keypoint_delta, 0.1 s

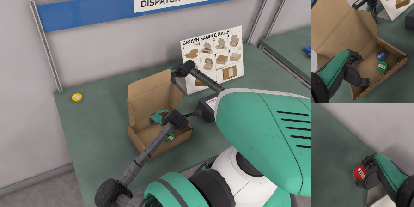R 137 910 969, -1 100 1, -46 -1 89, 46, tips 15 15 124, 21 76 125, 4 76 125, -13 69 122, -27 72 109. L 92 834 606, 0 100 -1, 39 -1 -92, 61, tips 15 -9 124, 21 -84 125, 4 -85 125, -13 -85 122, -27 -87 109. Base. Camera 1834, 5 74 67, 100 -7 0

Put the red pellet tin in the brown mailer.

R498490498494501515504501486t501515498i499490498m500494498r500500500l500500500 L485499481497501500502501502t500500500i500500500m500500500r500500500l499501500 B500500500
